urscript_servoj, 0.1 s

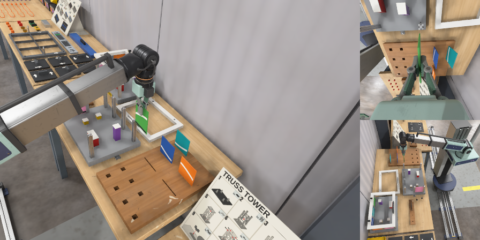R joints 96 105 154 153 0 -106 -84, -23 -734 225, 0 0 -100, -20 -98 0, 3. Torso joints 604. Base. Camera -575 -186 805, 44 -66 -61, -75 -64 15
servoj([1.6690, 1.8407, 0.154, 0.153, -0.0046, -1.8439, -1.4696])
rq_move(248)
set_torso([0.604])
set_base([0.000, 0.000, 0.0000])

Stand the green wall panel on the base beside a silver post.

servoj([1.5924, 1.8650, 0.162, 0.162, -0.0010, -1.8700, -1.3928])
rq_move(255)
set_base([0.000, 0.000, 0.0001])
